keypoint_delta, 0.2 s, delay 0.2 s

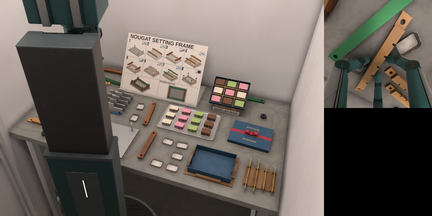R -405 997 1453, 0 100 0, -10 0 -99, 47, tips 0 -32 152, 28 16 152, -28 16 152. Base. Camera 1012, 0 63 78, 100 0 0

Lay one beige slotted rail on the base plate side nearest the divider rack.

R500499500496501473503501525t500513500i488493499m511493499 B500500500
